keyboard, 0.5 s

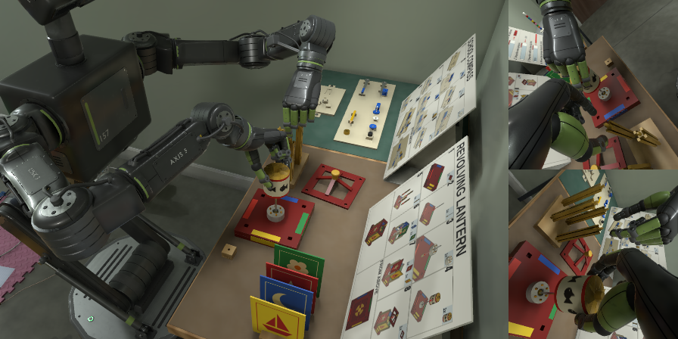R 35 601 686, 42 88 -23, 50 -1 87, 52, tips 16 11 124, 24 78 125, 6 77 125, -10 42 56, -22 42 51. L 81 573 822, 0 100 -1, 38 1 93, 20, tips 15 -22 124, 15 -71 126, 6 -43 74, -10 -40 66, -21 -39 59. Base. Camera 1540, -2 65 76, 100 2 0

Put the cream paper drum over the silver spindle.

R> a1 f15 x15
